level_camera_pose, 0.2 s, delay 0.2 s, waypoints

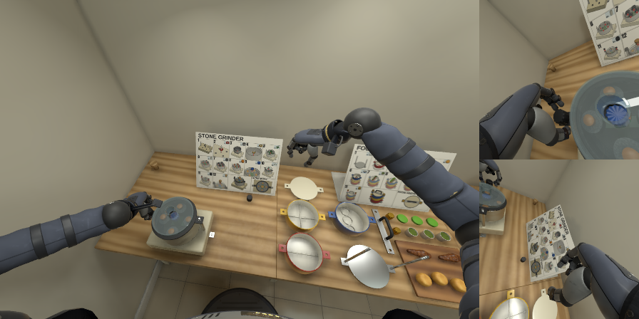R 200 454 402, 0 100 0, -71 0 70, 27, tips 14 18 124, 15 75 126, 6 44 74, -10 40 66, -22 39 60. L -353 656 310, 0 100 0, 30 0 -95, 40, tips 15 -19 124, 24 -74 125, 6 -74 125, -10 -40 66, -21 -39 60. Base. Head 0 49. Camera 831, 0 75 66, 100 0 0
R550614351500600500429500570027t500500500i500500500m500500500r500500500l500500500 L412664328500600500530500405040t500500500i500500500m500500500r500500500l500500500 B500500500 E500500

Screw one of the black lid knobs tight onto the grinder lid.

R550614350500600500428500570027t499499500l500500499 L412664328500600500530500405032t500497500i500505500m500505500l500500498 E499500
